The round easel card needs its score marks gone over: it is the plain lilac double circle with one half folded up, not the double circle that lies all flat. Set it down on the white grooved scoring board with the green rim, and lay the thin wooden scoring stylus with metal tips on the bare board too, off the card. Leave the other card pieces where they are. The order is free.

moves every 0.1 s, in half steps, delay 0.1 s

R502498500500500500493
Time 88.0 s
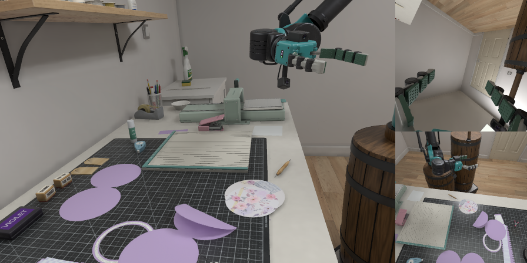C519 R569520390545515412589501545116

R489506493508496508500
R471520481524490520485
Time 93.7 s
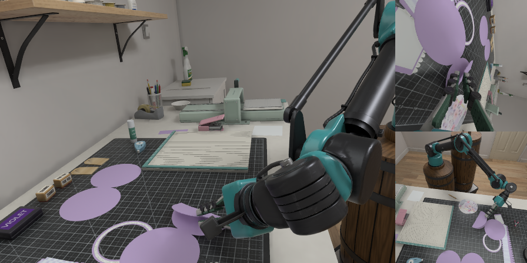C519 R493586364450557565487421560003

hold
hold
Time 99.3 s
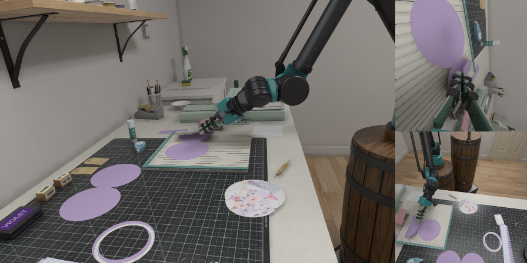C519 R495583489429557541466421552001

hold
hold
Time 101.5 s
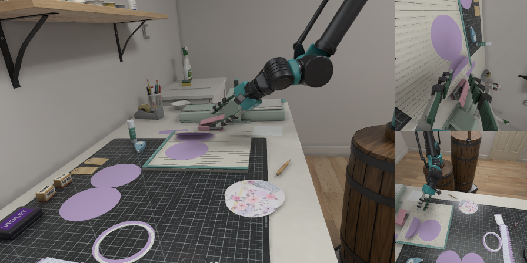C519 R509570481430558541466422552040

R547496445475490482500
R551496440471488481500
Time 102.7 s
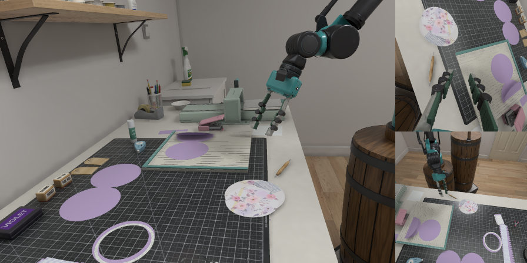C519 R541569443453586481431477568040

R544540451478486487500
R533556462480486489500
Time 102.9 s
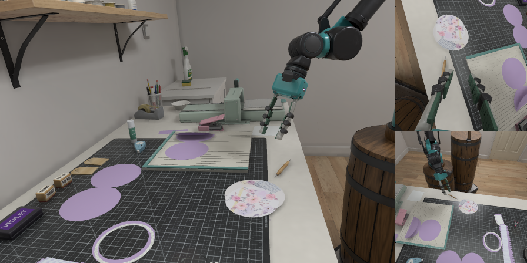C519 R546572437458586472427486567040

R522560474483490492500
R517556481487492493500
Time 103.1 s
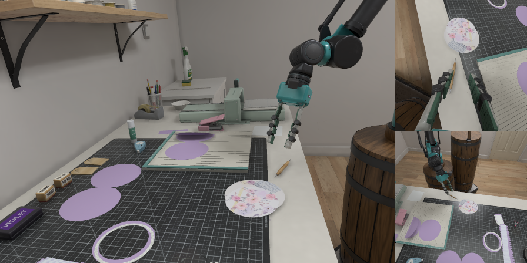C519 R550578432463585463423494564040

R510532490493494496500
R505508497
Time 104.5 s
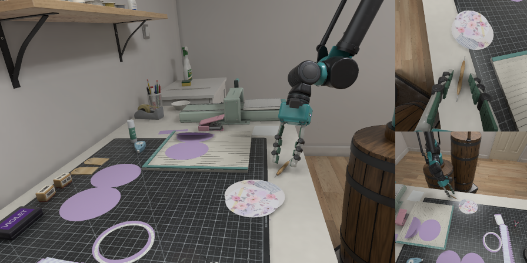C519 R552590430467584457420500561040

R502504500
R502504500
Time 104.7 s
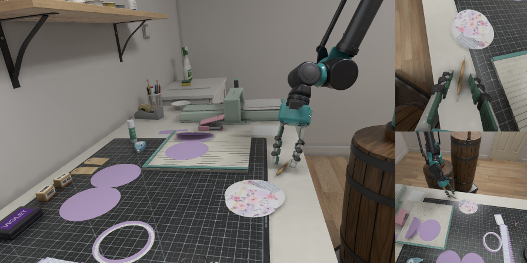C519 R552591430467584457420500561040

R502504500
R502502500
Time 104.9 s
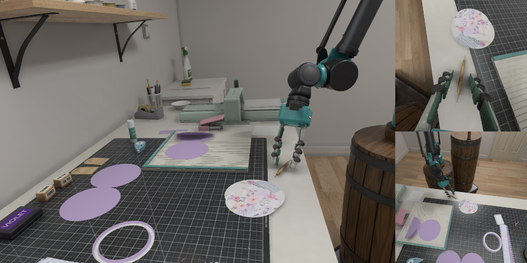C519 R552592430467584457420500561040

R500502500
R502504500
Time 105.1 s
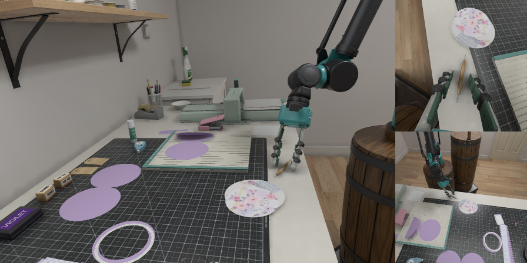C519 R552592430467584457420500561040

R502504500
R502498500
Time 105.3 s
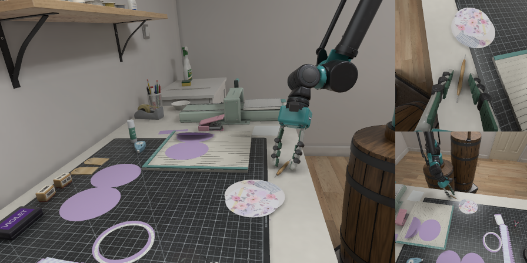C519 R552592430467584457420500561040

hold
hold
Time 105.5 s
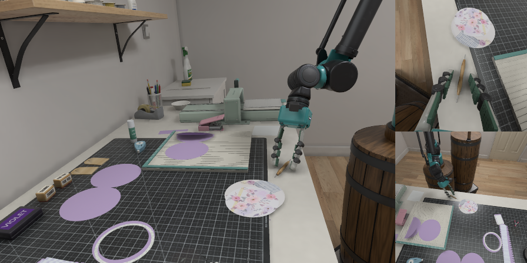C519 R552592430467584457420500561040

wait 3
R502498500500500500467
R502496500
hold
hold
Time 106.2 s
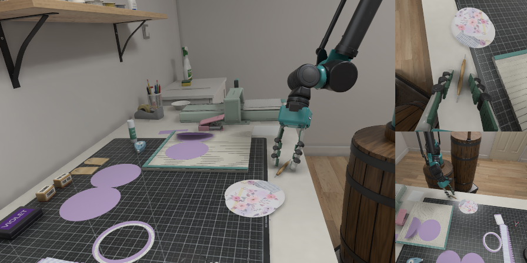C519 R552592430467584457421500561040

hold
hold
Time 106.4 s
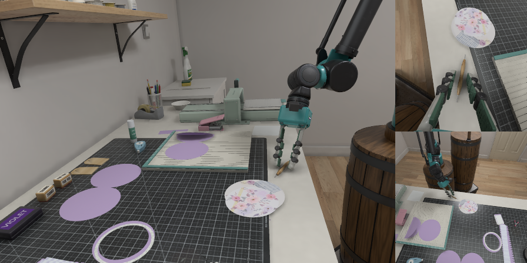C519 R552592430467584457420500561022

hold
hold
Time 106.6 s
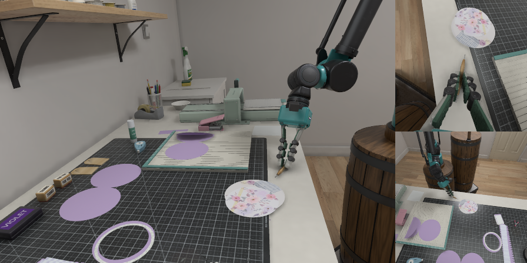C519 R552592430467584457420500561008

R502498500500500500497
hold
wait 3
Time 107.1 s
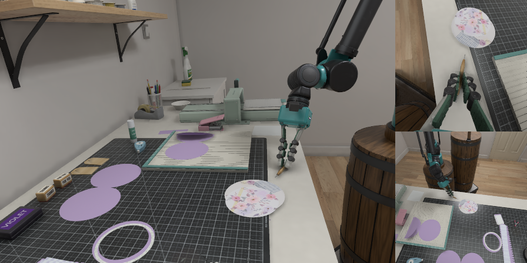C519 R552592430467584457420500561008

hold
hold
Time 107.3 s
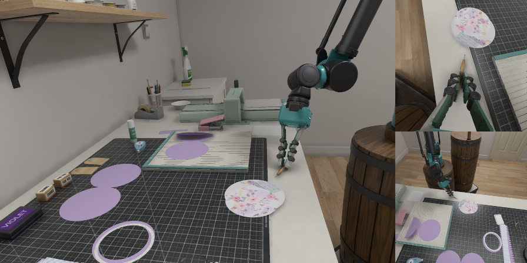C519 R552592430467584457420500561008

R495470503
R486442507
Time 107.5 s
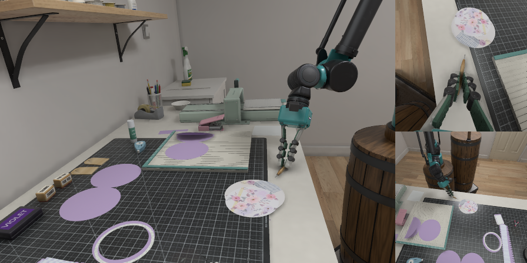C519 R551592430467584457420500561008

R477432513500504500500
R461438520500512500500
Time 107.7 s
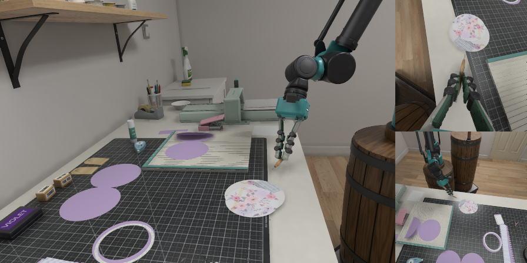C519 R549584431467584457421500561008

R442458530500522500500
R428478539500530500500
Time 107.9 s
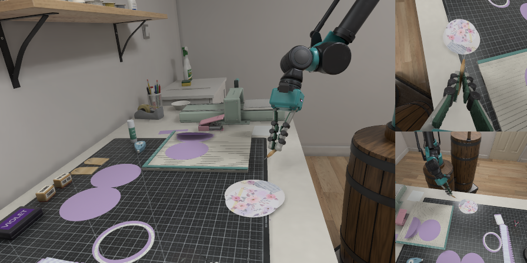C519 R544578434465584459424500565008

R420490543502534500500
R418496543502536500500
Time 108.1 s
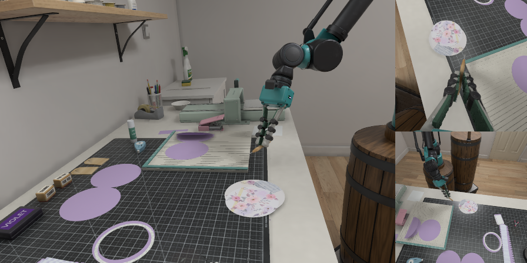C519 R536577438461585464433501574008

R419498541500536502500
R421502541499534504500
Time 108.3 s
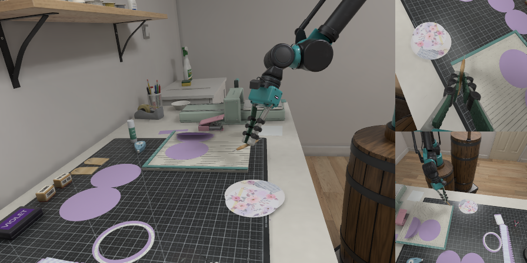C519 R526577443457585470443501582008

R430514539499530504500
R439526533500522502500
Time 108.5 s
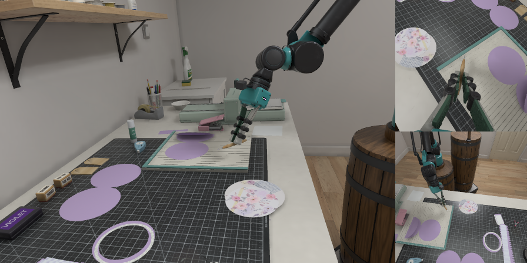C519 R518578447453584475454501589008

R458538523500512502500
R477546513
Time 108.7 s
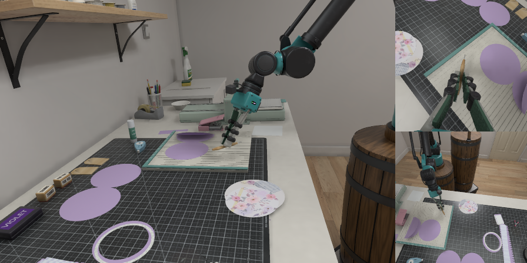C519 R511582451451584478460501592008

R490536506502502502500
R500522502
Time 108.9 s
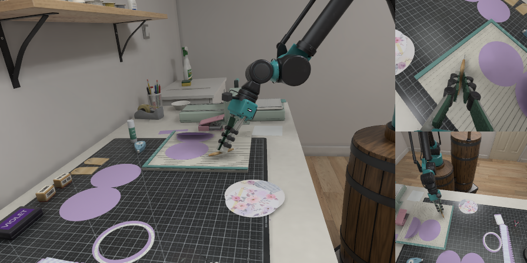C519 R509587452450584478461501592008

R504510499
hold
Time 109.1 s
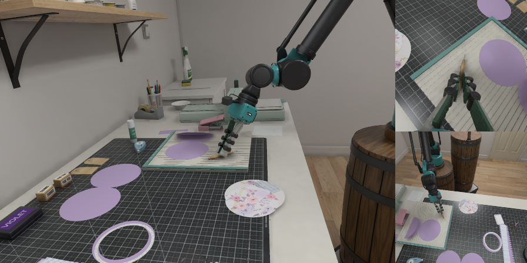C519 R509589452449584479461500592008

hold
R500498500
R500498500500500500520
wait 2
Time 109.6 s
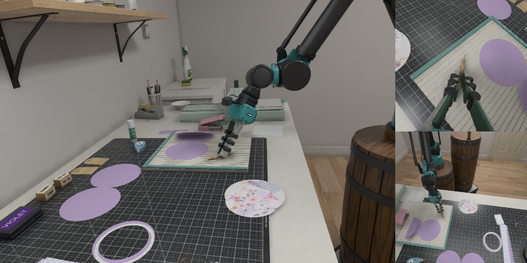C519 R509589452450584479461500592008

hold
hold
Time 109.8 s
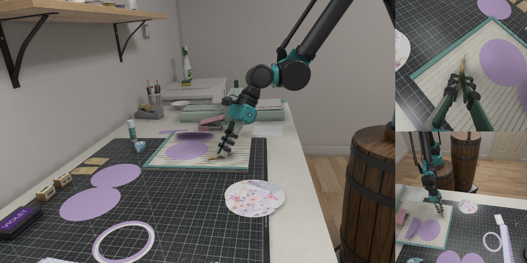C519 R509589452450584479461500592009

hold
R504492501
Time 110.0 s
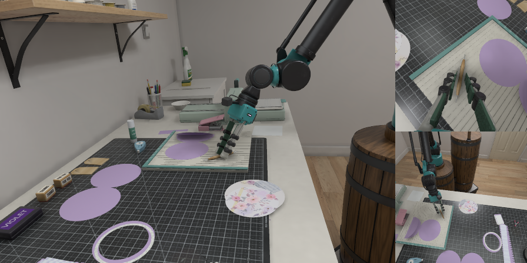C519 R509589452450584479461500592028

R504474501
R506454501500500500510
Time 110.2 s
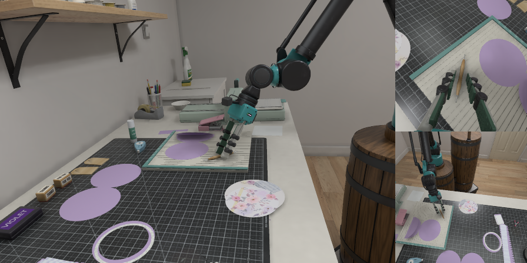C519 R509589452450584479461500592028

R512438503
R517428506500500500524
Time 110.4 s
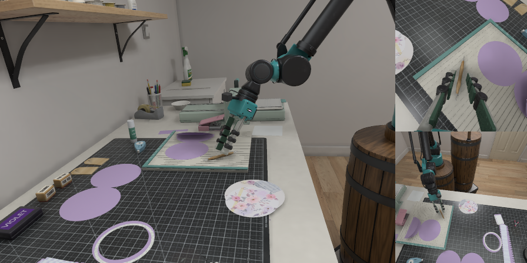C519 R509584452450584479461500592028

R519422508
R519422508500500502527
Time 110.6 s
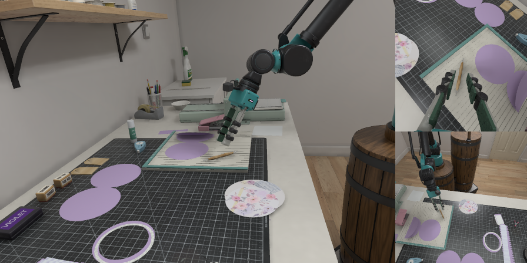C519 R511577453450584479461500592033

R517430506
R515446506
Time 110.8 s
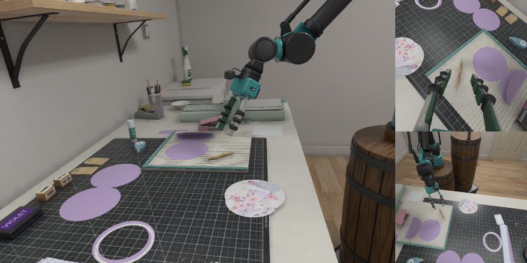C519 R513568454450584479461500592058

R507470504
R502488500
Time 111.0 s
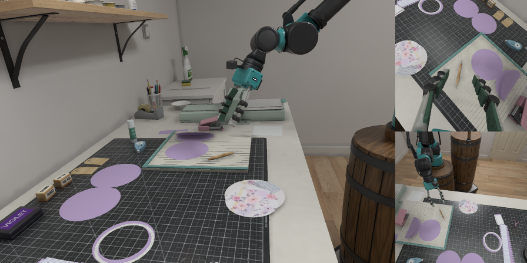C519 R515562454450584479461500592060

hold
R504498501500500500500
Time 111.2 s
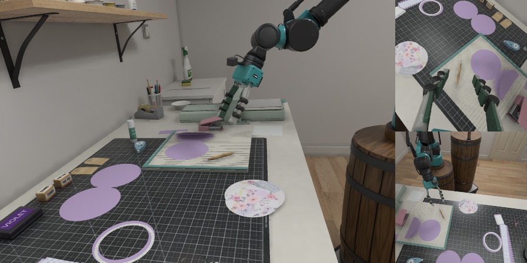C519 R515561454450584479461500592060

R504498501
hold
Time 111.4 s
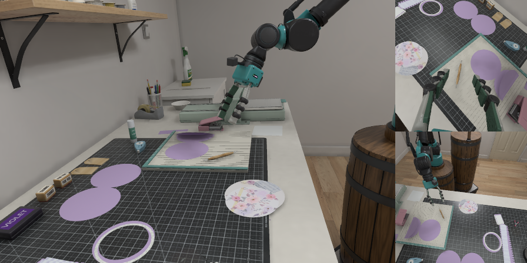C519 R515561454450584479461500592060

hold
hold
